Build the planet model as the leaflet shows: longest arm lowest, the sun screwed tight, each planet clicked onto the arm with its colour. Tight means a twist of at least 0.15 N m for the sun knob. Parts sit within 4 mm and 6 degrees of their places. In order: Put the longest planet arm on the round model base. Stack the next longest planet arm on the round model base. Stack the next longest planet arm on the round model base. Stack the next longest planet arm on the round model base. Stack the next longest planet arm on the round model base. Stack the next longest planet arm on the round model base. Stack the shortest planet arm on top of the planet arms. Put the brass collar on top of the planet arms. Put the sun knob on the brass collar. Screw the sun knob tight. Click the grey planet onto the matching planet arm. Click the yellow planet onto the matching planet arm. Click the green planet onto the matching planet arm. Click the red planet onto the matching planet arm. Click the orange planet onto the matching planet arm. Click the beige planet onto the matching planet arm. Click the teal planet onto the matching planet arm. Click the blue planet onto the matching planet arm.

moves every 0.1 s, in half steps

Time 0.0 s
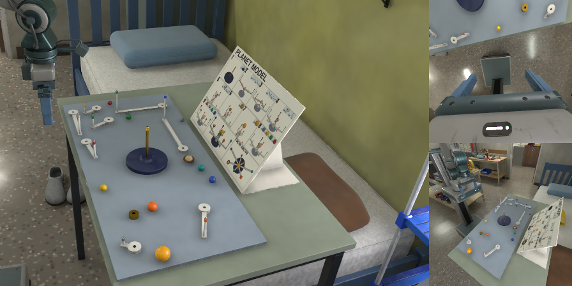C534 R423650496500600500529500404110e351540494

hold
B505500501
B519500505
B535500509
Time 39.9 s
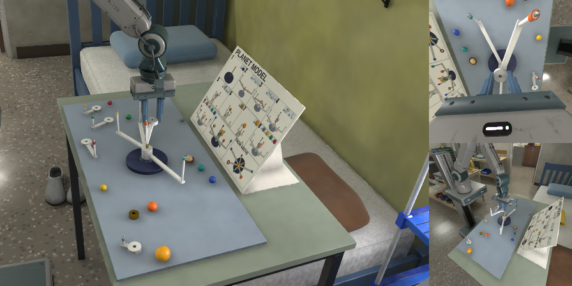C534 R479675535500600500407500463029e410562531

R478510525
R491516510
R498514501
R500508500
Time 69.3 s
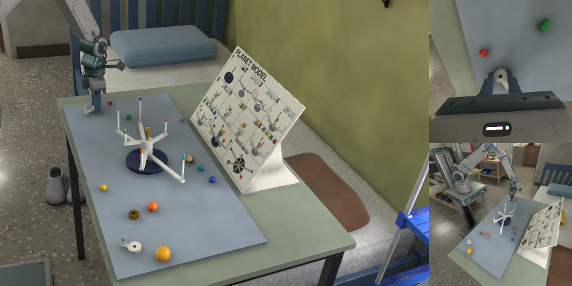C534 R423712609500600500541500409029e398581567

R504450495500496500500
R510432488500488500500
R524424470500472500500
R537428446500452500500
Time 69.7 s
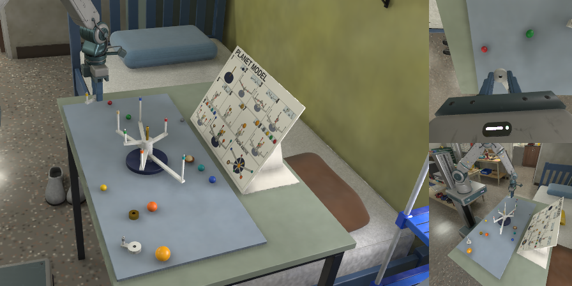C534 R427699605500600500554500416029e397572560

R556440425499432502500
R567450410499416502500
R574456401499408502500
R575456399500406500500
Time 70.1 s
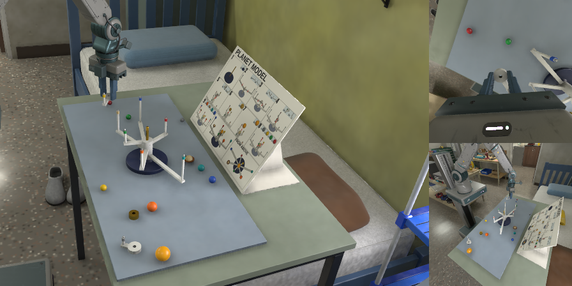C534 R440688586500600500592500460029e406564541

R576456402500406500500
R574456401500406500500
R576456400500406500500
R575456399500406500500
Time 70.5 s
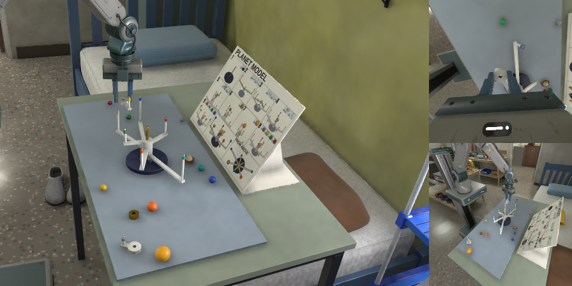C534 R456679566500600500597500525029e412560521

R574456401500408500500
R572458407500410500500
R565464417500420500500
R553476430500432500500
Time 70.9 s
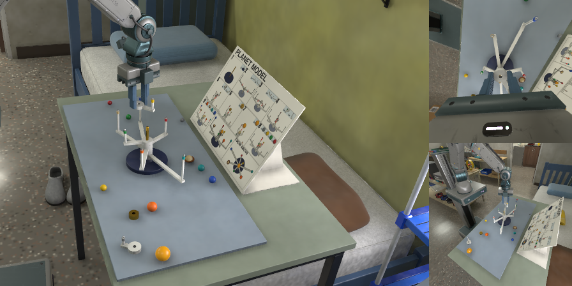C534 R470671547500600500566500575029e415560503

R537502448500450500500
R525524466500468500500
R513534485500484500500
R506528495500494500500
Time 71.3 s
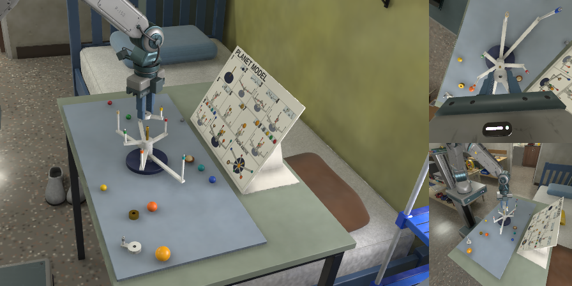C534 R474675541500600500549500587029e419563497

R500516500
R500506500
hold
hold
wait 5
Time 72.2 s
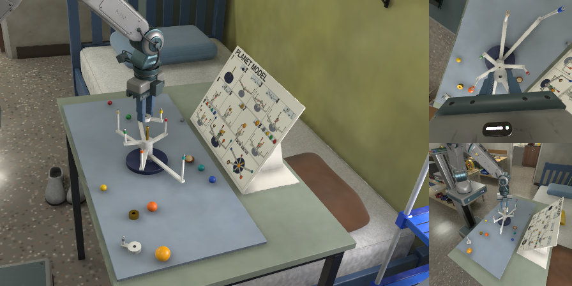C534 R474677541500600500549500587029e420564497

R506510494
R510518488
R510524488
R506522495
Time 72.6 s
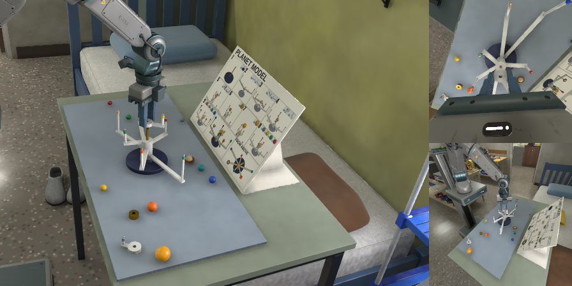C534 R476680539500600500549500587029e422566496

R502518501
R500514500
R501508498
hold
